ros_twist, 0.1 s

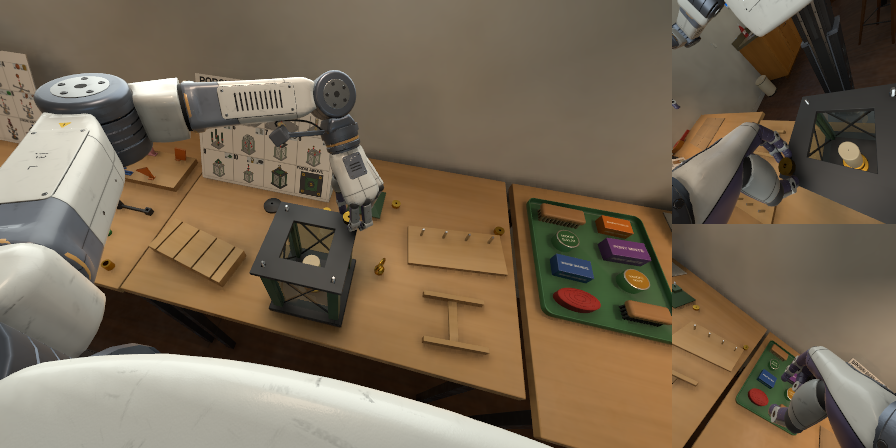R 416 -408 1106, 0 0 -100, 100 -2 0, 22, tips 15 21 124, 15 73 125, 6 43 74, -10 40 66, -21 40 59. L 463 73 983, 0 1 -100, 74 68 1, 27, tips 17 -26 124, 24 -68 125, 6 -68 125, -10 -42 56, -22 -42 51. Base. Head 14 55. Camera 121 16 1453, 56 14 -82, 24 -97 0

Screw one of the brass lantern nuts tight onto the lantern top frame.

right_twist: {linear: {x: 0.000, y: 0.000, z: 0.000}, angular: {x: 0.00, y: 0.00, z: 0.00}}
right_gripper: {position: 0.022}
right_thumb: {thumb_x: 0.000, thumb_y: 0.000, thumb_z: 0.000}
right_index: {index_x: 0.000, index_y: 0.000, index_z: 0.000}
right_middle: {middle_x: 0.000, middle_y: 0.000, middle_z: 0.000}
right_ring: {ring_x: 0.000, ring_y: 0.000, ring_z: 0.000}
right_little: {little_x: 0.000, little_y: 0.000, little_z: 0.000}
left_twist: {linear: {x: 0.000, y: 0.000, z: 0.000}, angular: {x: -0.02, y: -0.02, z: 1.98}}
left_gripper: {position: 0.030}
left_thumb: {thumb_x: -0.008, thumb_y: 0.009, thumb_z: 0.000}
left_index: {index_x: 0.000, index_y: 0.000, index_z: 0.000}
left_middle: {middle_x: 0.000, middle_y: 0.000, middle_z: 0.000}
left_ring: {ring_x: 0.001, ring_y: 0.005, ring_z: 0.031}
left_little: {little_x: 0.000, little_y: 0.012, little_z: 0.028}
cmd_vel: {linear: {x: 0.000, y: 0.000}, angular: {z: 0.00}}
head: {pan: 0.00, tilt: 0.00}
